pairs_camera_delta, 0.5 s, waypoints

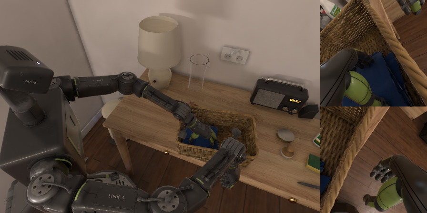R 246 279 811, -43 44 79, 80 59 11, 40, tips 14 19 124, 21 74 125, 4 75 125, -12 75 121, -27 77 109. L 203 181 947, 6 69 72, -98 -12 19, 90, tips 15 6 124, 21 -98 125, 4 -100 125, -12 -99 121, -28 -95 107. Camera 863, -3 -68 -73

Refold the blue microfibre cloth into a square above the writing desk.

R: position x=+0 y=+0 z=+0 grip=-1 thumb thumb_x=+0 thumb_y=+0 thumb_z=+0 index index_x=+0 index_y=+0 index_z=+0 middle middle_x=+0 middle_y=-1 middle_z=+0 ring ring_x=+0 ring_y=-1 ring_z=+0 little little_x=+0 little_y=-1 little_z=+0 | L: position x=+14 y=-15 z=-6 rotation rx=-0.1 ry=+0.2 rz=-0.1 grip=-37 thumb thumb_x=+0 thumb_y=-19 thumb_z=+1 index index_x=+0 index_y=+18 index_z=+0 middle middle_x=+0 middle_y=+21 middle_z=+0 ring ring_x=+0 ring_y=+18 ring_z=+0 little little_x=+0 little_y=+15 little_z=+2
